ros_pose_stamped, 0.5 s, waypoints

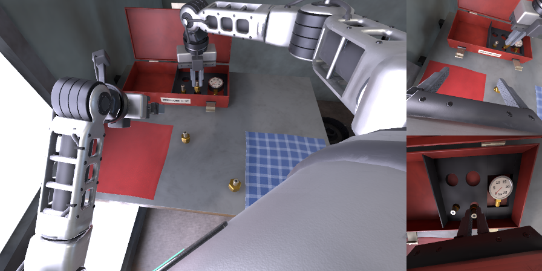R 551 -308 67, 0 0 -100, -45 -89 0, 11. L 479 -88 136, 51 -40 -77, -61 -79 0, 110. Base. Head -33 55. Camera 101 -39 504, 48 -31 -82, -54 -84 0
right_pose: {position: {x: 0.5514, y: -0.3078, z: 0.0670}, orientation: {x: -0.972, y: 0.234, z: 0.000, w: 0.002}}
right_gripper: {position: 0.0114}
left_pose: {position: {x: 0.4789, y: -0.0881, z: 0.1357}, orientation: {x: 0.889, y: -0.304, z: 0.324, w: 0.112}}
left_gripper: {position: 0.1100}
base: {forward: 0.0000, left: 0.0000, turn_left: 0.000}
head: {pan: -0.576, tilt: 0.959}

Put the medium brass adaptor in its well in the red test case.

right_pose: {position: {x: 0.5498, y: -0.3081, z: 0.0544}, orientation: {x: -0.972, y: 0.234, z: 0.000, w: 0.002}}
right_gripper: {position: 0.0077}
left_pose: {position: {x: 0.4788, y: -0.0880, z: 0.1357}, orientation: {x: 0.889, y: -0.304, z: 0.324, w: 0.112}}
